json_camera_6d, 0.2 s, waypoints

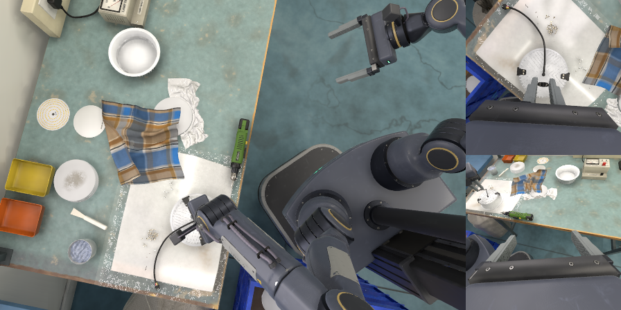R 260 -243 750, -75 18 64, -11 -98 15, 110. L -99 184 843, -31 26 92, -43 -90 11, 22. Camera 1743, 0 -12 -99
{"right": {"position": [0.260, -0.243, 0.750], "rotation": [-0.654, -0.041, -0.756, -0.111, -0.982, 0.150], "gripper": 0.110}, "left": {"position": [-0.099, 0.184, 0.843], "rotation": [-0.848, 0.361, -0.387, -0.431, -0.896, 0.108], "gripper": 0.022}}

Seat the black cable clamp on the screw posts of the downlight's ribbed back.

{"right": {"position": [0.261, -0.243, 0.750], "rotation": [-0.653, -0.041, -0.756, -0.111, -0.983, 0.149], "gripper": 0.110}, "left": {"position": [-0.106, 0.188, 0.850], "rotation": [-0.852, 0.354, -0.386, -0.423, -0.900, 0.109], "gripper": 0.019}}
